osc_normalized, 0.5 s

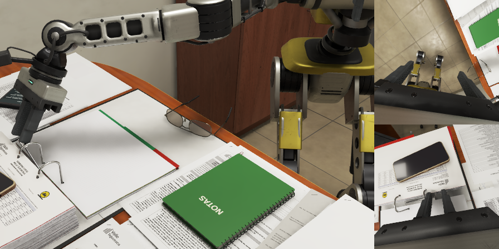R 453 -735 833, 42 -39 -82, -70 -72 -1, 24. L 339 -40 1054, 0 0 -100, 0 -100 0, 110. Camera 1124 -361 1337, -82 -5 -57, -7 100 0

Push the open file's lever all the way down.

[-0.010, -0.011, -0.037, 0.000, 0.000, 0.000, 0.56, 0.000, 0.000, 0.000, 0.000, 0.000, 0.000, -1.00]
